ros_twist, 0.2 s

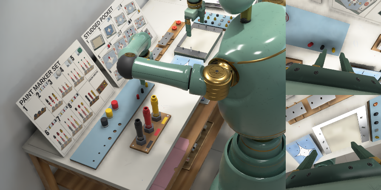R 466 -242 143, 0 0 -100, 0 -100 0, 110. L 527 101 60, 0 1 -100, 17 -99 -1, 42. Base. Camera -441 1212 1379, 48 -54 -69, -81 -58 -11

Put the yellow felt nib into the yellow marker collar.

right_twist: {linear: {x: 0.000, y: 0.000, z: 0.000}, angular: {x: 0.00, y: 0.00, z: 0.00}}
right_gripper: {position: 0.110}
left_twist: {linear: {x: -0.002, y: -0.002, z: -0.006}, angular: {x: 0.00, y: 0.00, z: 0.00}}
left_gripper: {position: 0.042}
cmd_vel: {linear: {x: 0.000, y: 0.000}, angular: {z: 0.00}}
